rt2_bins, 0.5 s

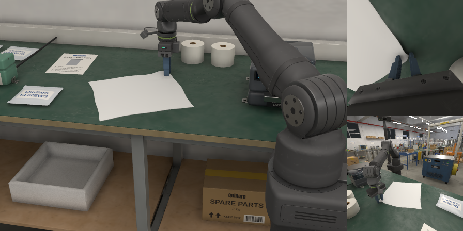R 488 -609 813, 0 4 -100, 5 -100 -4, 22. Camera 134 921 1468, 19 -86 -47, -98 -21 -1

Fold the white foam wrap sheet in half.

0 127 133 128 130 127 128 244
